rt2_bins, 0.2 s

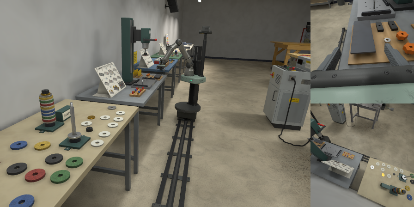R 584 -89 64, 78 54 -31, 57 -82 0, 96. Base. Camera 2674 1973 601, -66 -67 -33, -72 69 3

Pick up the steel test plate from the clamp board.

0 133 132 123 128 128 128 32 128 128 128
